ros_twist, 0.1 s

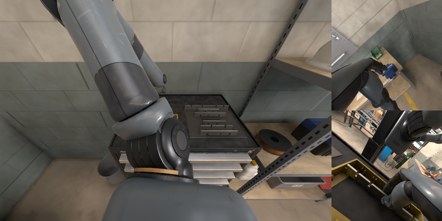R 163 -453 29, -1 11 -99, -14 98 11, 3, tips 16 36 124, 24 56 125, 6 55 125, -14 42 56. L 498 -40 337, 0 0 -100, -100 0 0, 96, tips 17 13 122, 29 -106 123, 6 -107 125, -18 -107 121. Head -85 39. Camera 58 -85 437, 7 -78 -63, -100 -9 0

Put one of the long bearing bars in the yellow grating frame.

right_twist: {linear: {x: 0.000, y: 0.000, z: 0.000}, angular: {x: 0.00, y: 0.00, z: 0.00}}
right_gripper: {position: 0.006}
right_thumb: {thumb_x: -0.001, thumb_y: -0.016, thumb_z: -0.001}
right_index: {index_x: 0.001, index_y: 0.014, index_z: -0.009}
right_middle: {middle_x: 0.000, middle_y: 0.014, middle_z: -0.009}
right_ring: {ring_x: 0.000, ring_y: 0.000, ring_z: 0.000}
left_twist: {linear: {x: 0.000, y: 0.000, z: 0.000}, angular: {x: 0.00, y: 0.00, z: 0.00}}
left_gripper: {position: 0.096}
left_thumb: {thumb_x: 0.000, thumb_y: 0.000, thumb_z: 0.000}
left_index: {index_x: 0.000, index_y: 0.000, index_z: 0.000}
left_middle: {middle_x: 0.000, middle_y: 0.000, middle_z: 0.000}
left_ring: {ring_x: 0.000, ring_y: 0.000, ring_z: 0.000}
head: {pan: 0.00, tilt: 0.00}
